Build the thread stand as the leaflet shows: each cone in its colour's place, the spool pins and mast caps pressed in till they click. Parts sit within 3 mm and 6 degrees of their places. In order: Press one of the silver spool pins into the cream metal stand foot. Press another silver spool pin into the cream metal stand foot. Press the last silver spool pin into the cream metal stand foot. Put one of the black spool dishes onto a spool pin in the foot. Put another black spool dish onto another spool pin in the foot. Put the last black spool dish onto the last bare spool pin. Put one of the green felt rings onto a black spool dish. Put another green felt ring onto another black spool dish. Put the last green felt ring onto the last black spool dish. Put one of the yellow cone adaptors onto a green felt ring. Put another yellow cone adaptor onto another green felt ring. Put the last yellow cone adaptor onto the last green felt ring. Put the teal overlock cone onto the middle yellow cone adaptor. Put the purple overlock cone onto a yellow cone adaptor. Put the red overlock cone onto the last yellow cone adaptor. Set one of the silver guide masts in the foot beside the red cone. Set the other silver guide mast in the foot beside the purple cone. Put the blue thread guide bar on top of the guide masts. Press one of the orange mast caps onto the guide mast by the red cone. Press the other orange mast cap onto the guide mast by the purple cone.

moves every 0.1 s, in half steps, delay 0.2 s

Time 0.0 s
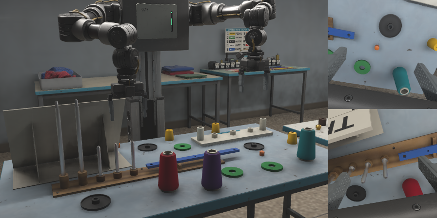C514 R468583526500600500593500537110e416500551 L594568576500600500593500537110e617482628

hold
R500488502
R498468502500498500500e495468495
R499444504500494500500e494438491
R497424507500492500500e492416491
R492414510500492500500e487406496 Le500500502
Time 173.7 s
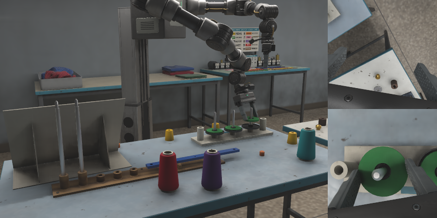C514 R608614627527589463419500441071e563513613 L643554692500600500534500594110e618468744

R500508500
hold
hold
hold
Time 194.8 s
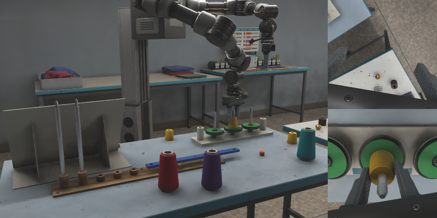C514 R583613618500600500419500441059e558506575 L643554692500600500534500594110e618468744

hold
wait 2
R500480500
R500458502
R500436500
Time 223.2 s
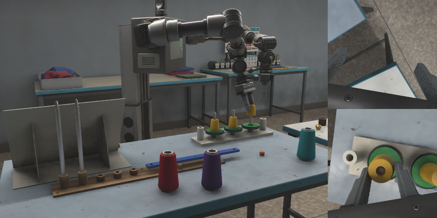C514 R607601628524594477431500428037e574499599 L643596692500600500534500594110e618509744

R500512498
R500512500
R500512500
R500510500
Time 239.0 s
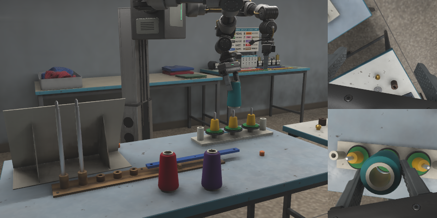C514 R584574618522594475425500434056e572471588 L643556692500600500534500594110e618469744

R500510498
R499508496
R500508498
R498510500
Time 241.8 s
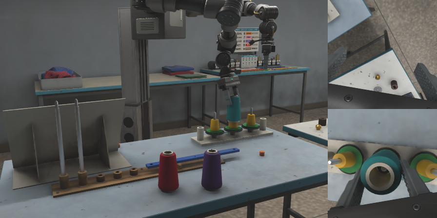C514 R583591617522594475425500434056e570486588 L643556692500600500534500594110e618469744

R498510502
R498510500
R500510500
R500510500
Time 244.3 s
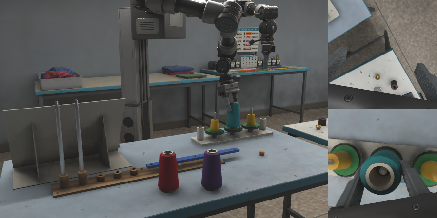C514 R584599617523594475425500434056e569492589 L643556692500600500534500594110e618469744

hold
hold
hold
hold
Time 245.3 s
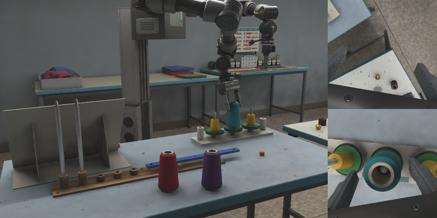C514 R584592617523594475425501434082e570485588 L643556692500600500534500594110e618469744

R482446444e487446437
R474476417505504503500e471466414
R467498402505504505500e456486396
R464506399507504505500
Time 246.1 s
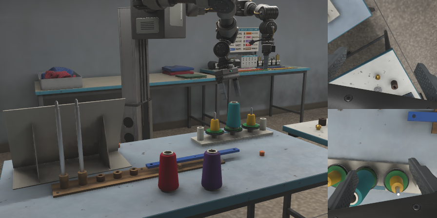C514 R574579588517596480422501437082e552476550 L643556692500600500534500594110e618469744

R467508414507502503500e403512419
R468506410507504503500e398512424
R465506405505504505500e406500437
R469504404505504505500e414492450
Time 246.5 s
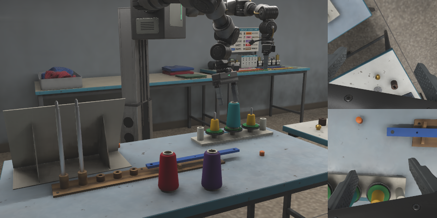C514 R567581568514598484421501439082e532477533 L643556692500600500534500594110e618469744

R471504405507504505500e418490457
R468506408507504503500e423490467
R463506405505504503500
R463506405505504503500
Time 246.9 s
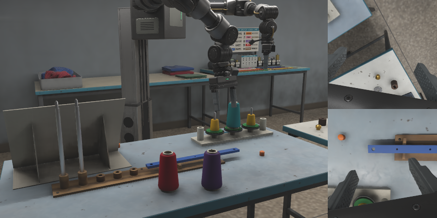C514 R560582547510599488419501442082e514475524 L643556692500600500534500594110e618469744

R461508403507504505500e432508481
R465504401507504505500
R467504400505504505500
R473504401505504503500
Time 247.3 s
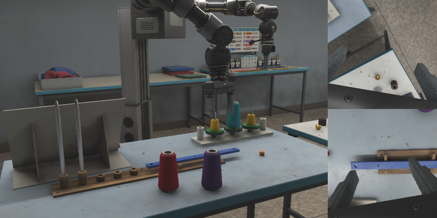C514 R552584526506600493417501444082e500476520 L643556692500600500534500594110e618468744

R473504401505504503500
R471506402505504503500
R469512404505504505500
R469524414505502505500
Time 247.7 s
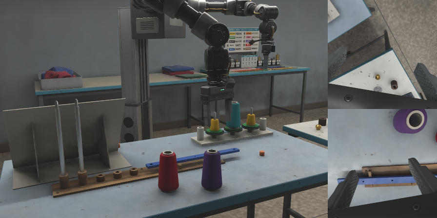C514 R545585502503600497415501447082e497477519 L643556692500600500534500594110e618469744

R474538431505502503500
R485548462
R494546489
R498530500
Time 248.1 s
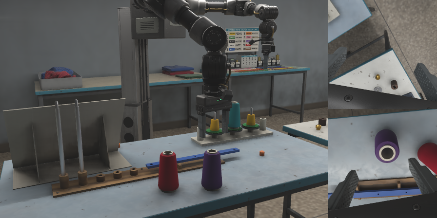C514 R539591488500600501415501448082e504484522 L643556692500600500534500594110e618468744

hold
hold
hold
hold
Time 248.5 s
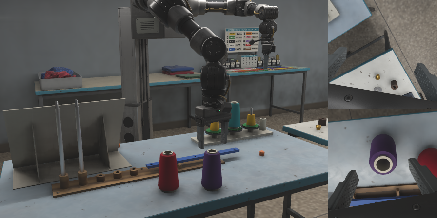C514 R539597487500600501415501448082e505487523 L643556692500600500534500594110e618468744

R500510500
R498522502
R497530505
R499532504
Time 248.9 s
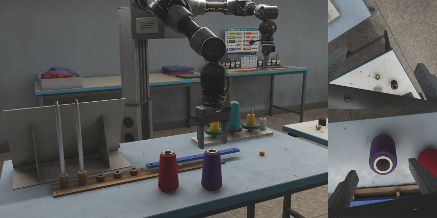C514 R539598487500600501414501448082e505489523 L643556692500600500534500594110e618469744

R498532502
R500534500
R502534500
R502532500
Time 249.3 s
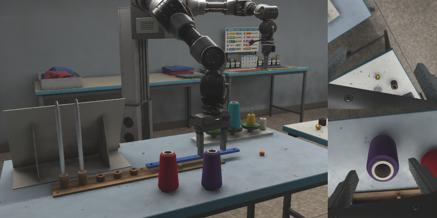C514 R538605488500600501414501448082e508495526 L643556692500600500534500594110e618468744

R502526500
R500518500e509514507
R500510500e502504500
R500502500e500500498
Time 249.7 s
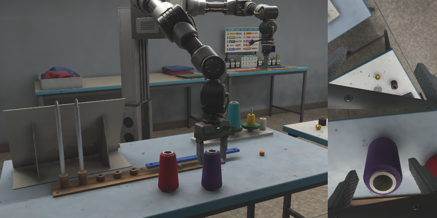C514 R539611488500600501414501448082e511501529 L643556692500600500534500594110e618469744

hold
hold
hold
hold
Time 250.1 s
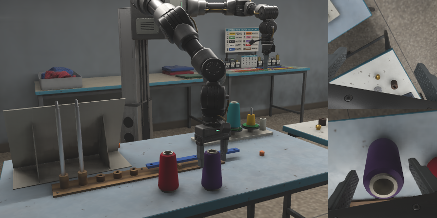C514 R539612488500600501414501448082e511501529 L643556692500600500534500594110e618469744

R500500500500500500493
hold
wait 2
R500500500500500500493
hold
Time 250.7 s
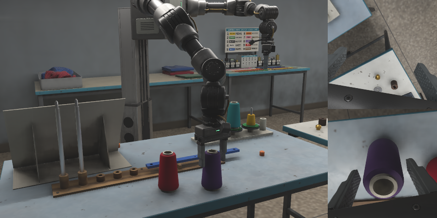C514 R539612488500600501414501448075e511501529 L643556692500600500534500594110e618469744

R500500500500500500493
hold
R500500502500500500493
hold
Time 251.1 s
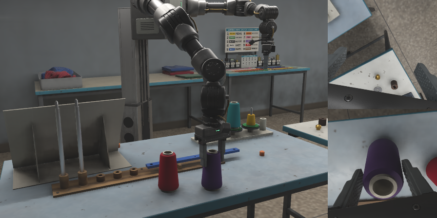C514 R539612488500600501414501448061e511501529 L643556692500600500534500594110e618469744

hold
hold
R500498500500500500493
R500498500500500500504
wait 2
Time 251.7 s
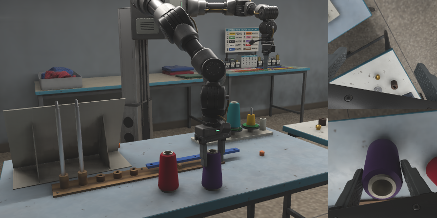C514 R539612488500600501414501448058e511501529 L643556692500600500534500594110e618469744

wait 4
R498486502
R498474502
R500468502
R501466504
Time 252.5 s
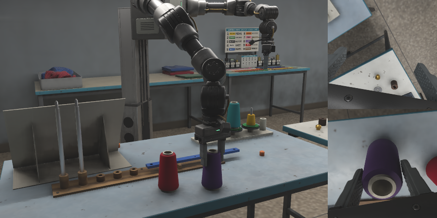C514 R539610488500600500414500448058e510498527 L643556692500600500534500594110e618469744

R499462504
R501456506
R500438512
R499420516
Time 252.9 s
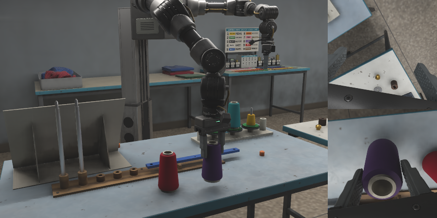C514 R539603489500600500414500448058e506490523 L643556692500600500534500594110e618469744

R499410520500500500500
R502410526
R506418537
R510428549
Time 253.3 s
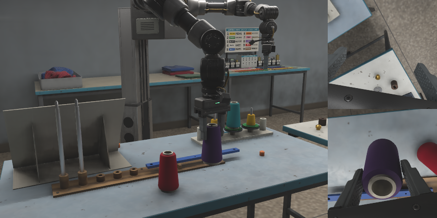C514 R539586492500600500415500448058e496476519 L643556692500600500534500594110e618469744

R515446564
R517462576
R517480584e500484500
R520490590
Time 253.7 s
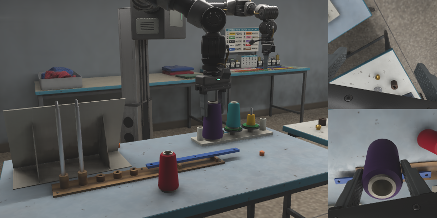C514 R542572506500600500414500448058e491470518 L643556692500600500534500594110e618469744

R520498594
R520498594
R517496597
R513496597
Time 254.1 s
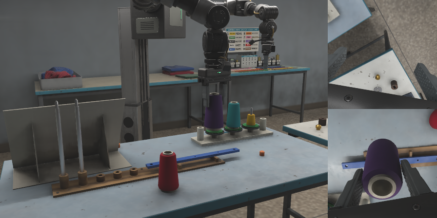C514 R545571523500600500414500448058e495469518 L643556692500600500534500594110e618469744

R510494596e544498509
R510494592
R514494591
R516496593
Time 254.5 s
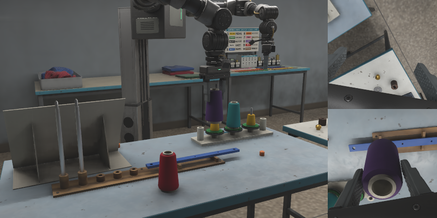C514 R548570544500600500414500448058e503470520 L643556692500600500534500594110e618469744

R518496590
R517498588
R519498588e579500535
R520498590
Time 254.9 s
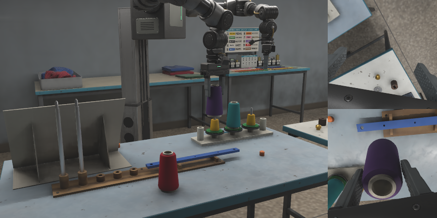C514 R552569563500600500414500448058e517471525 L643556692500600500534500594110e618469744

R517498588
R515498587
R513496587
R511498587
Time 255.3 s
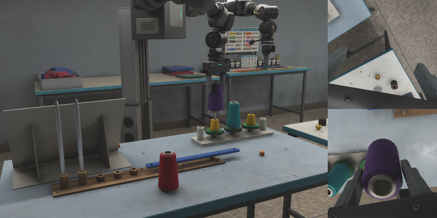C514 R556569585500600500414500448058e535473535 L643556692500600500534500594110e618469744

R509502590
R507506586e569510573
R504518558
R502528526
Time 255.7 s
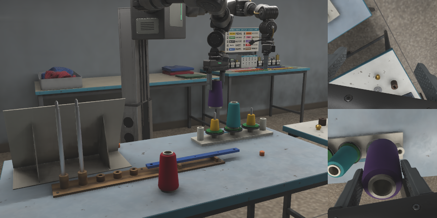C514 R558569602500600500414500448058e551475549 L643556692500600500534500594110e618469744

R501522506
hold
R498500498
hold
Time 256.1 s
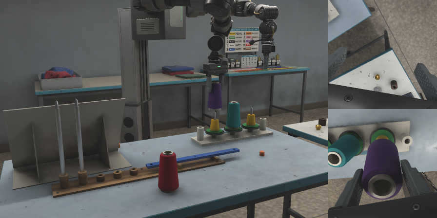C514 R559574607500600500414500448058e553479553 L643556692500600500534500594110e618469744

hold
hold
hold
hold
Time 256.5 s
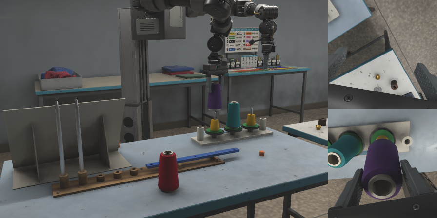C514 R559574607500600500414500448058e553479553 L643556692500600500534500594110e618469744

hold
R500502500
R500508500
R500510500
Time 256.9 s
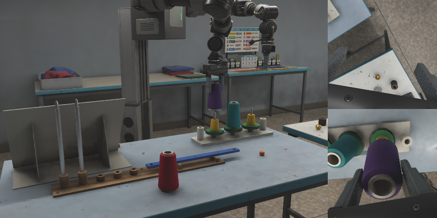C514 R559574607500600500414500448058e553479553 L643556692500600500534500594110e618469744

R502510498
R502510498
R500512498
R498510500
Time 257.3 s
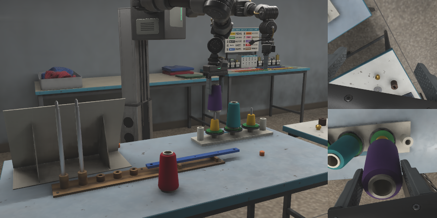C514 R559576607500600500414500448058e553481552 L643556692500600500534500594110e618469744

R498510500
R500510500
R500510500
R500510500
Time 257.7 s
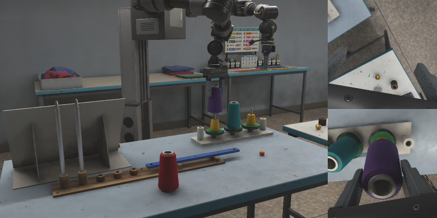C514 R559579607500600500415500448058e552483553 L643556692500600500534500594110e618469744

R500510500
R500510500
R500510500
R498510500
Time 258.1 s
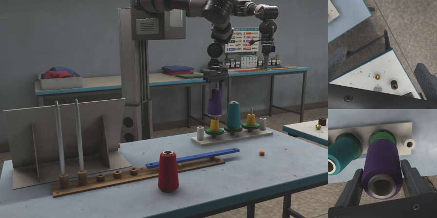C514 R559581607500600500414500448058e552485553 L643556692500600500534500594110e618469744

R498510500
R500510502
R500510502
R500510500
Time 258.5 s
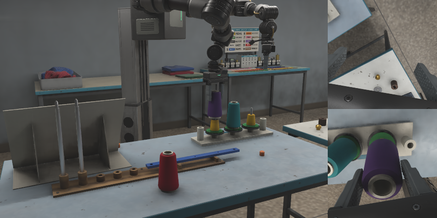C514 R559584607500600500414500448058e552487553 L643556692500600500534500594110e618469744

R500510500
R500510500
R500510500
R500510500
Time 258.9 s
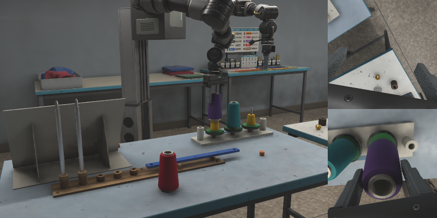C514 R559587607500600500414500448058e551489553 L643556692500600500534500594110e618469744

R498510500
R498510500
R500510500
R500510500
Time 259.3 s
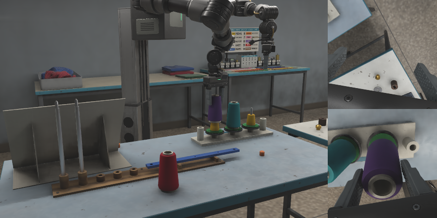C514 R559589607500600500414500448058e551491553 L643556692500600500534500594110e618469744

R500510500
R500510500
R500510500
R498510500
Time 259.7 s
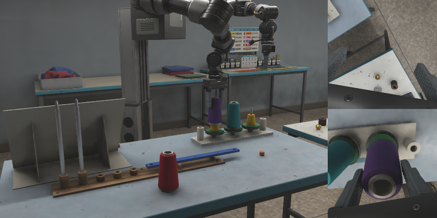C514 R559591607500600500414500448058e550493554 L643556692500600500534500594110e618469744

R498510500
R500510500
R500510500
R500510500
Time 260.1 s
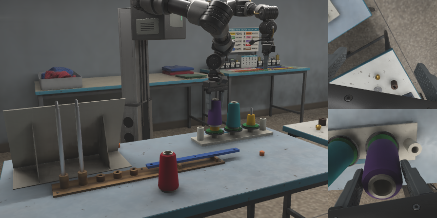C514 R559594607500600500414500448058e550495554 L643556692500600500534500594110e618469744

R500510500
R498510500
R498510500
R500508500
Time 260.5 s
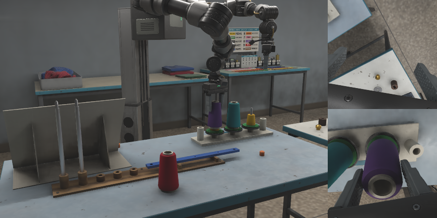C514 R559596607500600500414500448058e549497554 L643556692500600500534500594110e618469744

R500506500
R500504500
R500504500
hold
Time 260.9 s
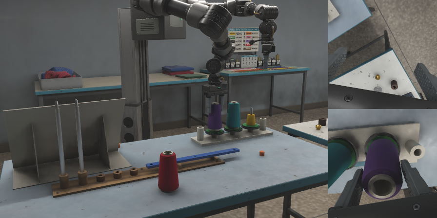C514 R559598607500600500414500448058e549498554 L643556692500600500534500594110e618469744

R500504500
R500504500
R500504500
R500504500
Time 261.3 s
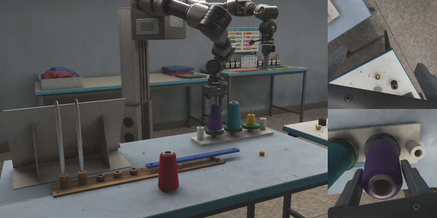C514 R559599607500600500414500448058e549499555 L643556692500600500534500594110e618469744

R500506500
R500500500
hold
hold
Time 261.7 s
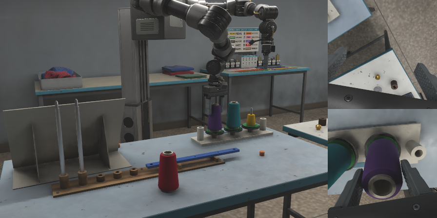C514 R559599607500600500414500448058e549499555 L642556692500600500534500594110e618469744

hold
hold
R500500500500500500524
hold
hold
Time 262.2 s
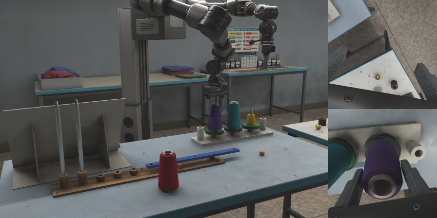C514 R559599607500600500414500448058e549499555 L643556692500600500534500594110e618469744

hold
hold
hold
hold
